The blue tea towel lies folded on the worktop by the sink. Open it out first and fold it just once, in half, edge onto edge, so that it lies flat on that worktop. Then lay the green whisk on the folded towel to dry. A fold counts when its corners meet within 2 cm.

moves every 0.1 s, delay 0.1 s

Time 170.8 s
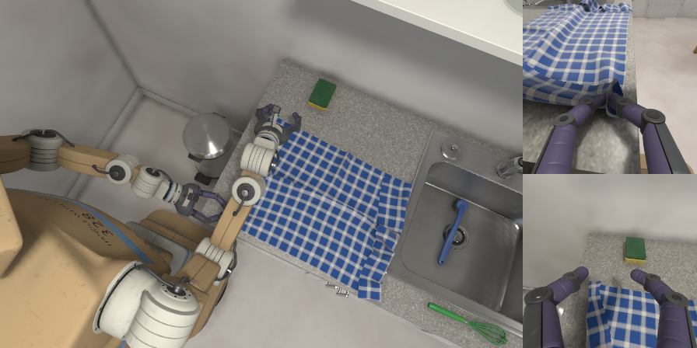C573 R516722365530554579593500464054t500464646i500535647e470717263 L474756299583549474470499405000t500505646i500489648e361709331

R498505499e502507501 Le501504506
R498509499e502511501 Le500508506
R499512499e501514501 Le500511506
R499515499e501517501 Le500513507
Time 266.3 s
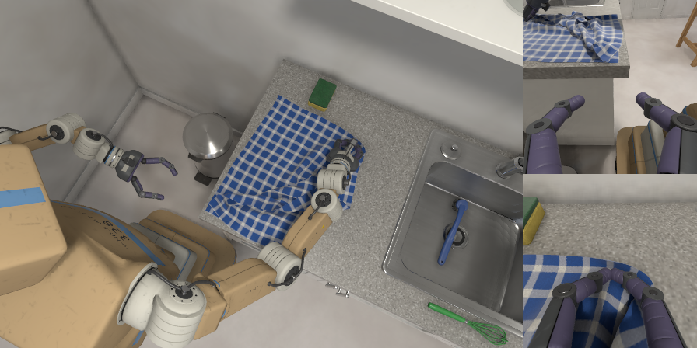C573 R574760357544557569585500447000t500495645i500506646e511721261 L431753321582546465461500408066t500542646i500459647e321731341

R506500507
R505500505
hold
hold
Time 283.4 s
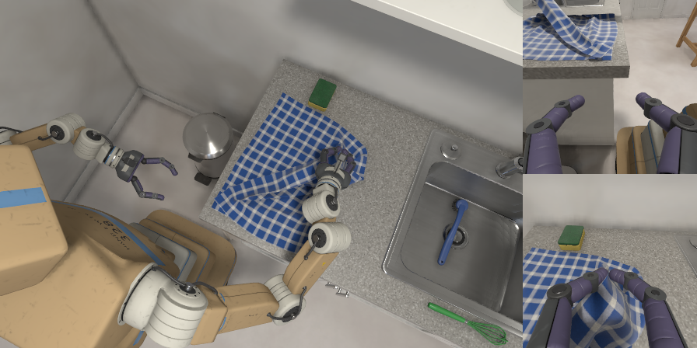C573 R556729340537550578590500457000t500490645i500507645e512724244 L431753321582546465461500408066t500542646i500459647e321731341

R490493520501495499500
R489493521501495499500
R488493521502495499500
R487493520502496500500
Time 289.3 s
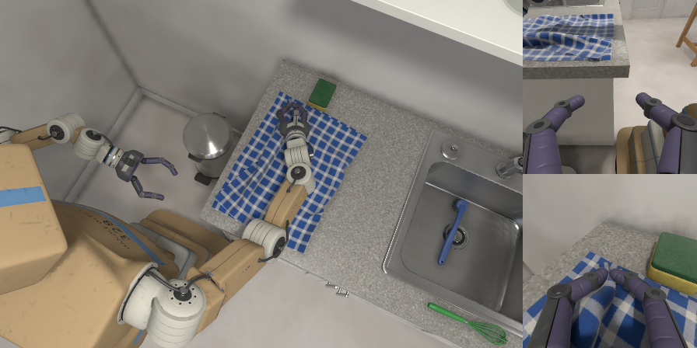C573 R527758389500541591600500500000t500490645i500507645e502720276 L431753321582546465461500408066t500542646i500459647e321731341

Rt500482501i500521501
Rt500483501i500520501
Rt500493500i500510501
hold
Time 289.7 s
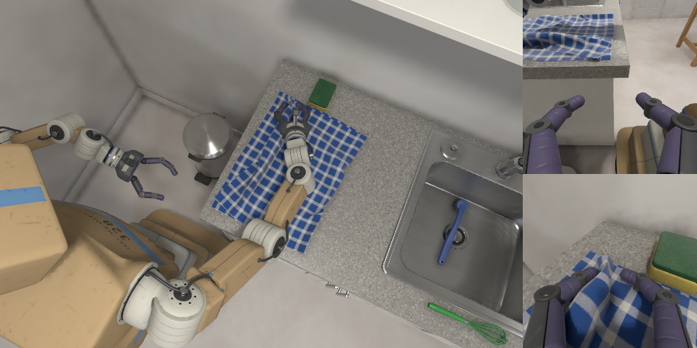C573 R526758389500541591600500500034t500474646i500524646e501720276 L431753321582546465461500408066t500542646i500459647e321731341

R499496498t500498500i500503500
R499488497
R498478495500501499500t500496500i500504500
R496471491498504500500
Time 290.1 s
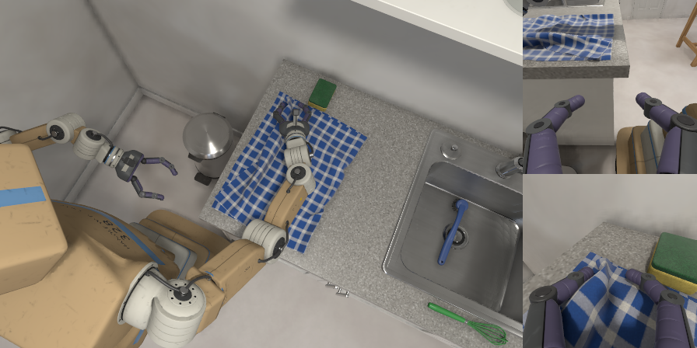C573 R526756388500541591600500501042t500470646i500529647e502720275 L431753321582546465461500408066t500542646i500459647e321731341

R494469486495508501500t500496500i500504500e501509486
R493470481493513501500
R492476478492514500500t500498500i500503500
R492485479493512501500
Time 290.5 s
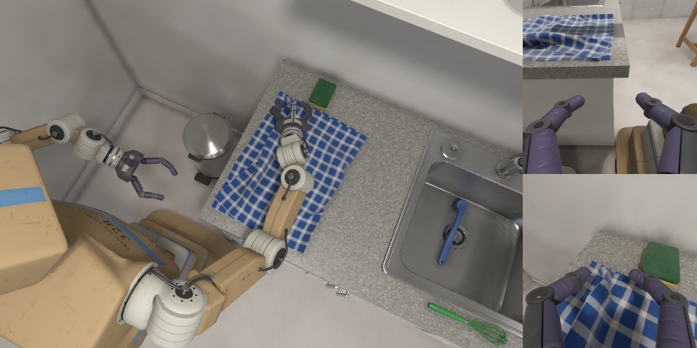C573 R525745383509547588599500489050t500466646i500533647e502725269 L431753321582546465461500408066t500542646i500459647e321731341

R493492481495510501500i500501500
R496497489
R498498495499502500500
hold
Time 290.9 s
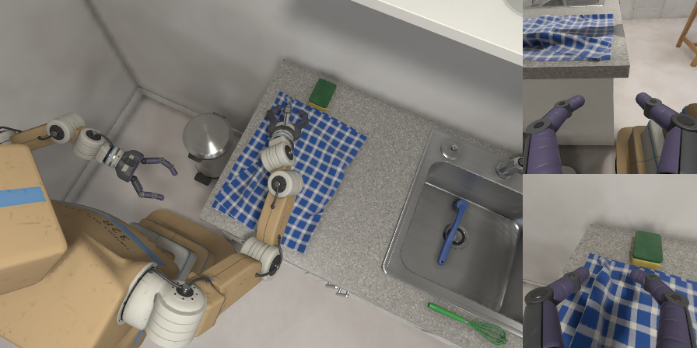C573 R523741376521553582597499476053t500465646i500534647e500728265 L431753321582546465461500408066t500542646i500459647e321731341

hold
R498499503t500501500i500499500 L505495498i500501500
R497499507500500501500t500504499i500494499 L511492497500500501500t500496500i500506500
R496500511500500503500t500505500i500495500 L518489496501499502500t500495500i500505500
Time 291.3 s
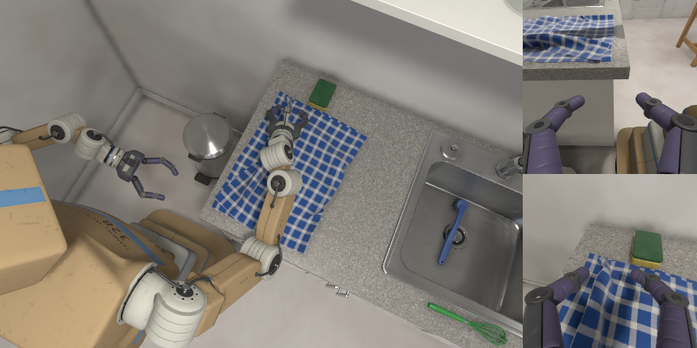C573 R523741377521553582597500476052t500466646i500534647e499728266 L432752320582546465461500408065t500542646i500460647e322731341

R495502513500500503500t500510500i500490500 L523488495501499502500t500490500i500510500
R495502513501499503500t500502500i500497500 L525489494501499502500t500497500i500504500
R496502512501499503500t500505499i500491498 L525490493501499503500t500494499i500510498
R497502512500500504500t500504500i500495500 L523492493502499503500t500495500i500505500
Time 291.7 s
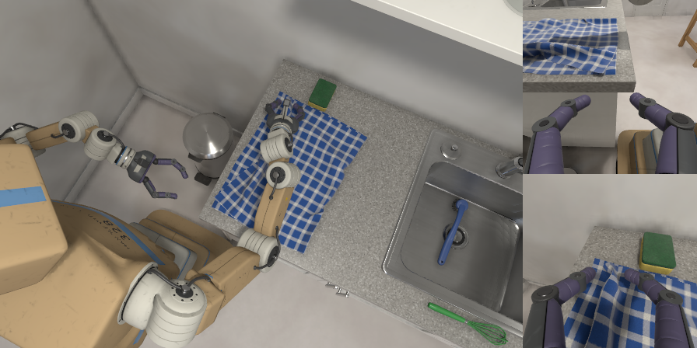C573 R521743382518554582597504476037t500473646i500526646e498726270 L442748319580549466462499408050t500534646i500468647e333731343

R497504511500500504500t500510501i500490501 L522495494502499502500t500489500i500510500
R498504511500500503500t500510501i500491501 L523496495501499502500t500489501i500509501
R499505510500500502500t500502499i500496499 L523496494501499502500t500499500i500503500
R499506511t500504500i500496500 L523497493501499503500t500496499i500508498
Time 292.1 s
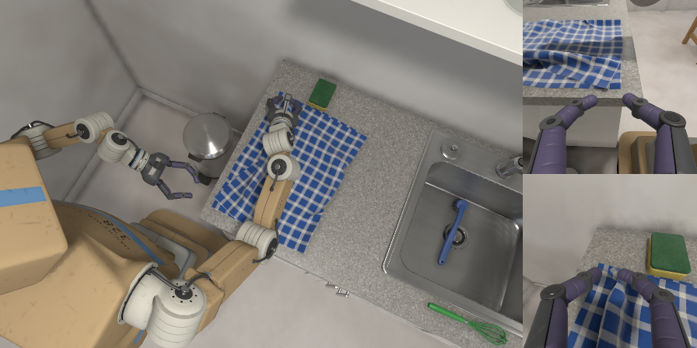C573 R521745388515555582597509476017t500483646i500516647e497724275 L452747317579552468463499407028t500523646i500478647e345729344

R500508512t500503499i500497499 L523498493501499502500t500493500i500505500
R501508512t500507499i500492498 L525501493501499501500t500496500i500501500
R501509510t500504500i500496500 L526504493t500497499i500504499
R500510507t500503501i500497501 L526508493t500496500i500503500
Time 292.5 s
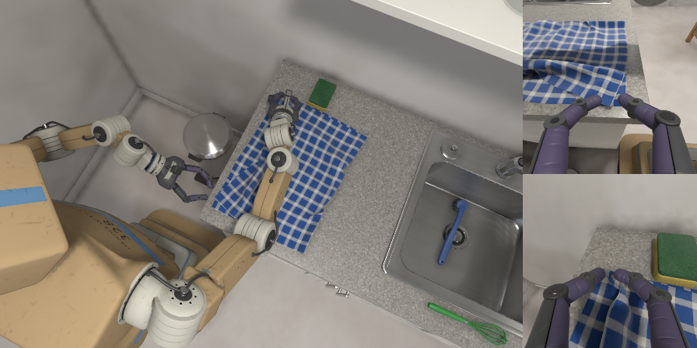C573 R521750393514555582597510477006t500488645i500510645e496721280 L464748314578555469464499407020t500519646i500482646e359726342

R499511503t500503501i500498501 L523511493t500496501i500503501
R499511501t500504500i500496500 L516514495t500497501i500502501
R499512499t500505500i500496500 L508516497t500496500i500504500
R498510499t500505500i500496500 L502515499t500495500i500505500
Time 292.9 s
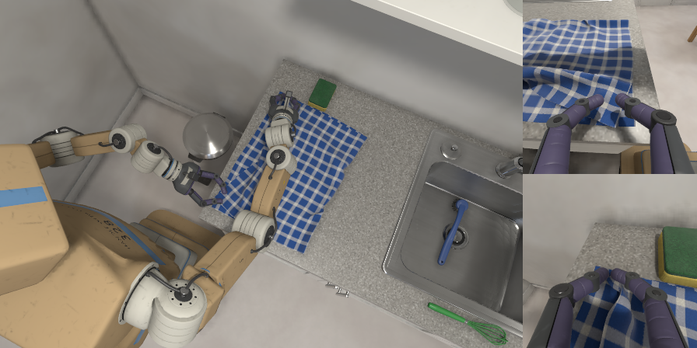C573 R522755395514555582597510477000t500491646i500508646e495720281 L472753312578555469464500407013t500515646i500485646e364726339

R497508499t500505500i500496500 L499513499t500495500
Rt500506500i500495500 L499507499t500495500i500504500
Ri500494499 Lt500495500i500505500
Rt500505499i500492499 L499499499t500495500i500505500
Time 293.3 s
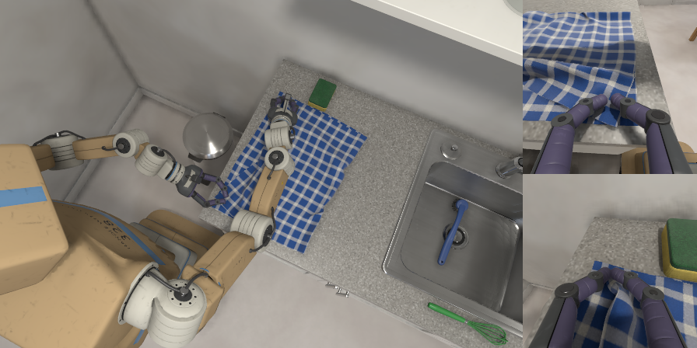C573 R521758395514555582597510477000t500495647i500508648e494721282 L472758312578555470464500407002t500508646i500490646e363728337

Rt500506497i500491496 Lt500497500i500505500
Rt500510495i500486493 Lt500497499i500503499
Rt500513494i500482491 Lt500493497i500509496
Rt500513494 Lt500490495i500514493
Lt500490495
hold
Lt500491496i500514494
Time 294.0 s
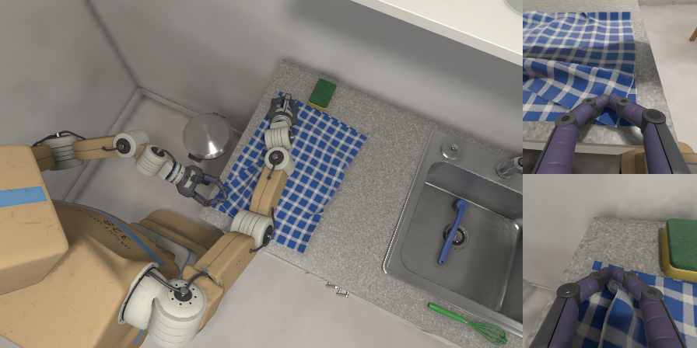C573 R521758395514555582597510477000t500496647i500507648e494721282 L472758312578555470464500407000t500505646i500493647e363728337

hold
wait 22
R498499498
R497499496
R496500495
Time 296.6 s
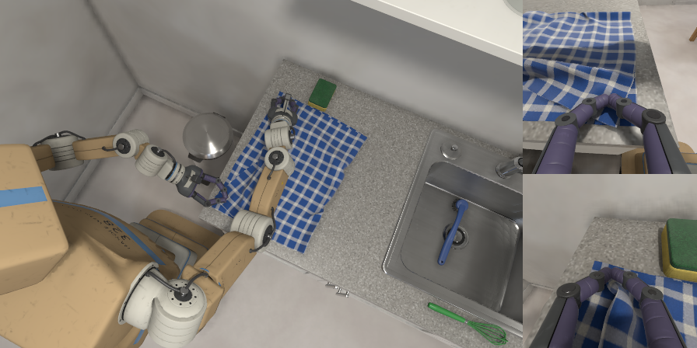C573 R521758394514555582597510477000t500496647i500507648e494721282 L472758312578555470464500407000t500505646i500493647e363728337

R496500496
R497500498
R498500499
R499500499
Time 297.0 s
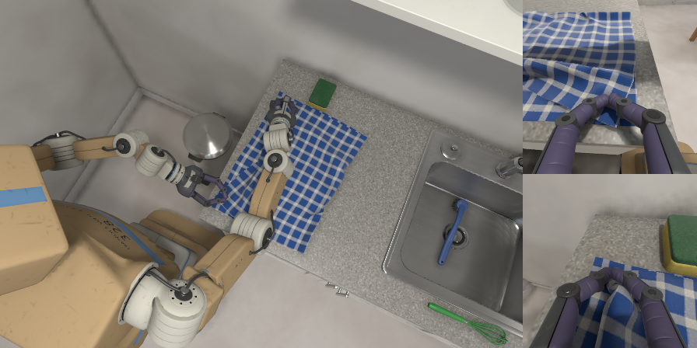C573 R521759393515555582597510476000t500496647i500507648e494722280 L472758312578555470464500407000t500505646i500493647e363728337

R499500499
R499500499
R498500499
hold
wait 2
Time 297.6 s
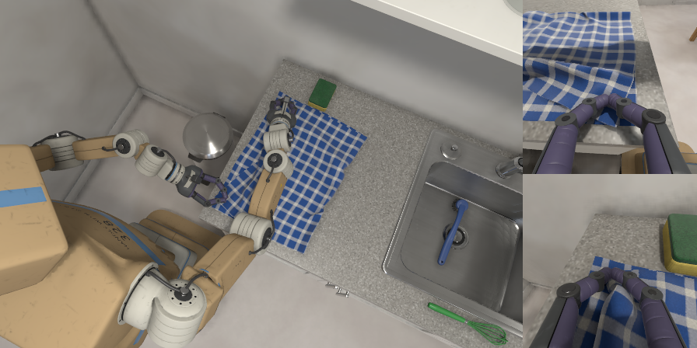C573 R521759393515555582597510477000t500496647i500507648e494722280 L472758312578555470464500407000t500505646i500493647e363728337

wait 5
L498500500
L498502500
L498502499
L499501499
L499501500
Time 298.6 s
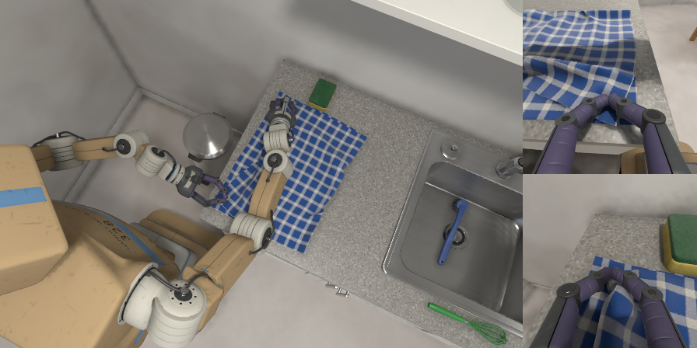C573 R521759393515555582597510477000t500496647i500507648e494722280 L472759312578555470464500407000t500505646i500493647e363728336

L499501500
hold
L499500499
L499501500
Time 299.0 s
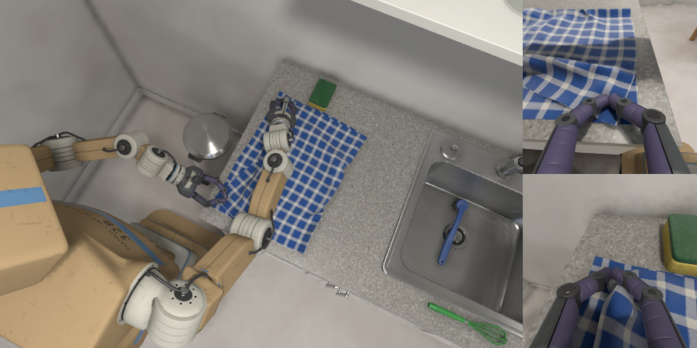C573 R521759393515555582597510477000t500496647i500507648e494722280 L472760312578555470464500407000t500505646i500493647e363729336

L498501499
L497501497
L496501495
L495501493
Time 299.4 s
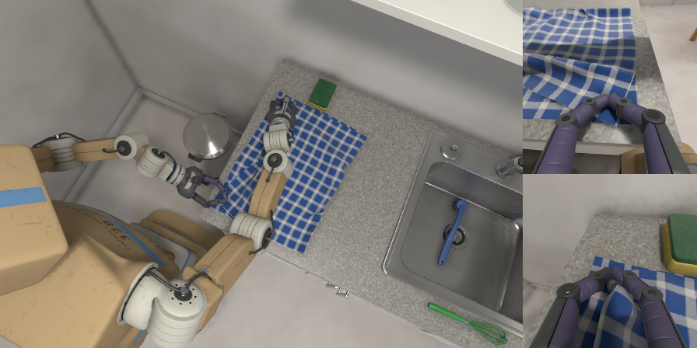C573 R521759393515555582597510477000t500496647i500507648e494722280 L472760311578554470464500407000t500504646i500493647e363729336

L495500492
L495501492
L495501492
L495501492
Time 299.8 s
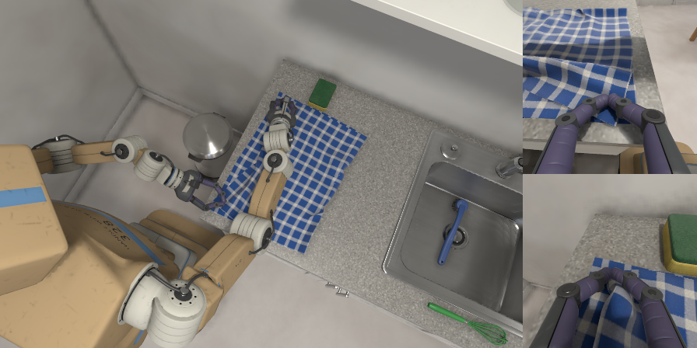C573 R521759393515555582597510477000t500496647i500507648e494722280 L471760308578554470464500407000t500504646i500493647e361731335

L495500492
L496501494
hold
hold
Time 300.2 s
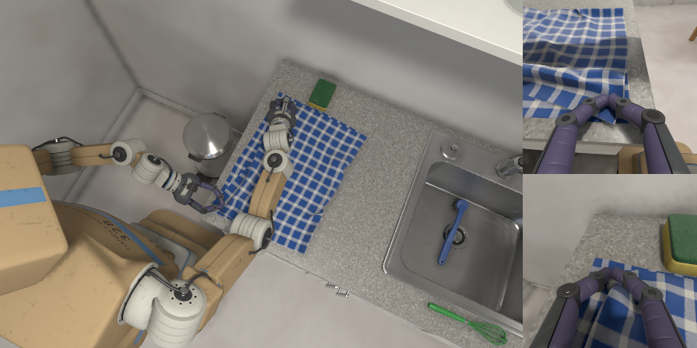C573 R521759393515555582597510477000t500496647i500507648e494722280 L470760307578554470464500407000t500504646i500493647e360731334

hold
L498500498
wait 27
R498500500
R496500502
R495499503
R494499504
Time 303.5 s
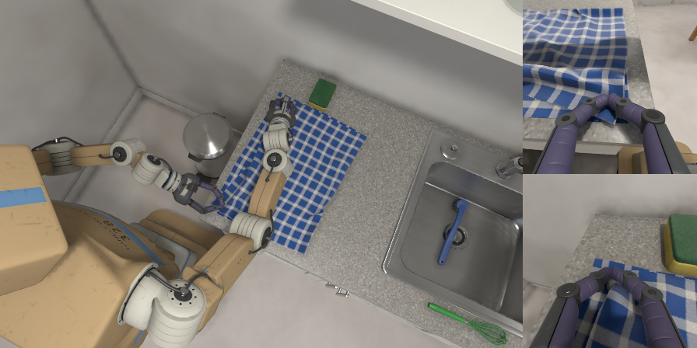C573 R520759394515555582597510476000t500496647i500507648e493722281 L470760307578555470464500407000t500504646i500493647e360731334

R494499505
R494500505
R494499505
R494499505
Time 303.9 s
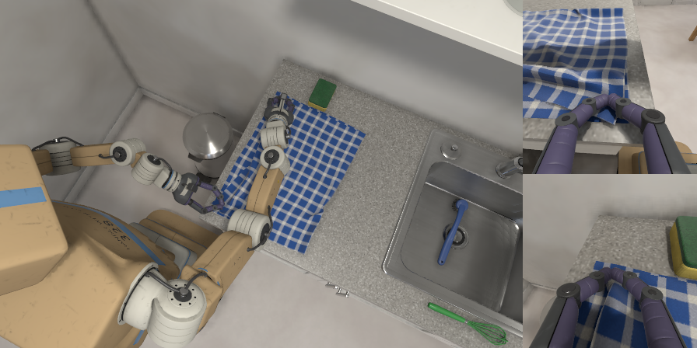C573 R518759396515555582597509477000t500496647i500507648e492721283 L470760307578555470464500407000t500504646i500493647e360731334

R494499505
R495499504
R495499503
hold
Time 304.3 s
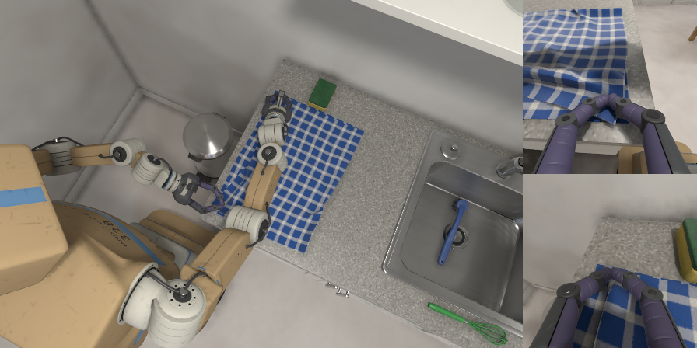C573 R517759398515555582597510476000t500496647i500507648e491720285 L470760307578555470464500407000t500504646i500493647e360731334

hold
hold
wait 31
R498482495500501499500
R497467489500502496500t500508496i500487494
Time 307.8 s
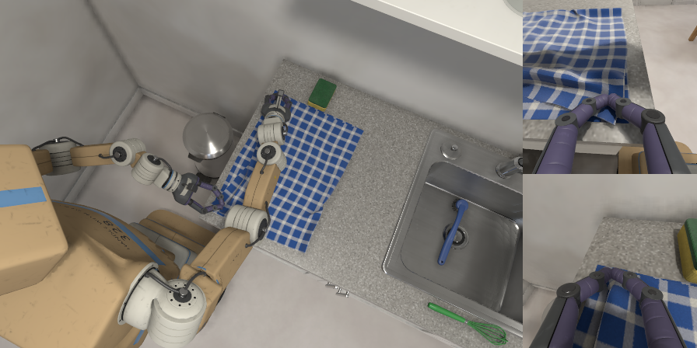C573 R516757398515555582597509476000t500496647i500507648e491720284 L470760307578555470464500407000t500504646i500493647e360731334

R496463477500503493500t500493498i500503497
R494471468500503492500t500480499i500521499
R495482475500502495500t500478499i500522499
R497492490t500482500
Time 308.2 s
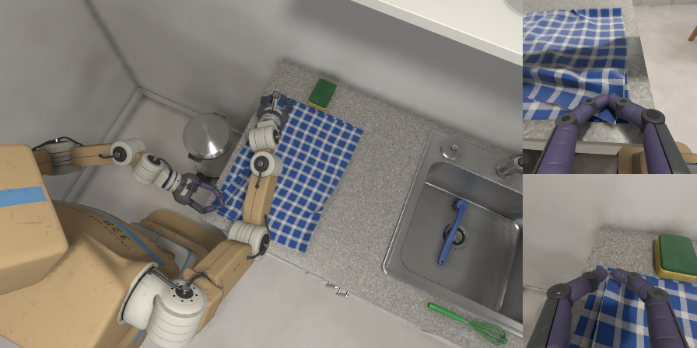C573 R515746388523553581596501473016t500484646i500516647e492726276 L470760306578555470464500407000t500504646i500493647e360731334

Rt500491500
hold
hold
R501499488t500504500i500496500
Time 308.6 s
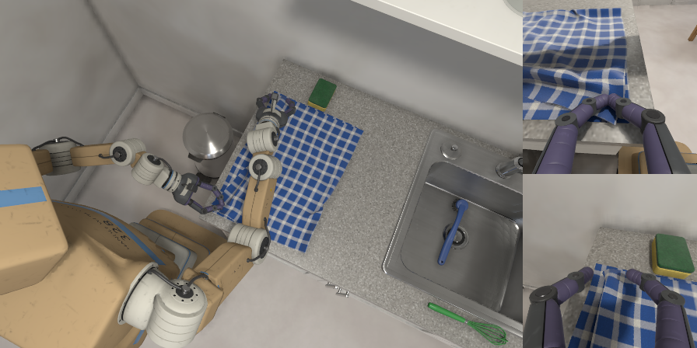C573 R515745388523553581596500472042t500471646i500529646e492728275 L470760306578555470464500407000t500504646i500493647e360731334

R504502477499501499500t500504499i500495499
R506507469t500504500i500496500e506510475
R505512468498502500500t500505500i500496500
R504518473i500496501
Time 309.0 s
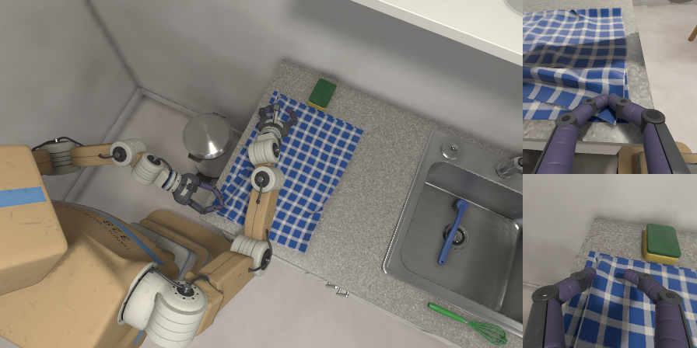C573 R517748378525554580596499471034t500475646i500525646e493731268 L470760306578555470464500407000t500504646i500493647e360731334

R502521482498502500500t500505500i500496500
R501519491t500505500i500495500
R500516496t500505500i500495500
R499509499t500505500i500495500
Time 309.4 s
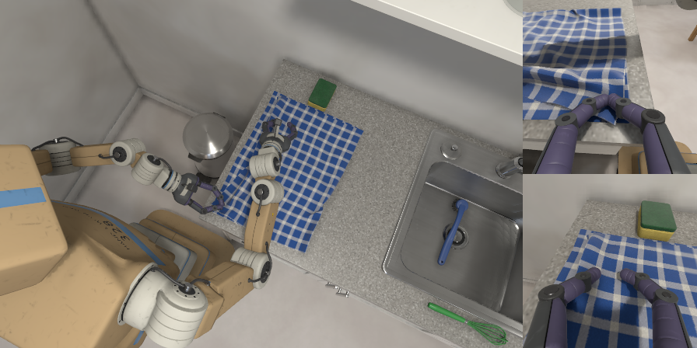C573 R519756372526556579595499469022t500481646i500520646e493734260 L470760306578555470464500407000t500504646i500493647e360731334

Rt500505500i500495500
Rt500505500i500495500
Rt500505500i500495500
R499498499t500505500i500495500
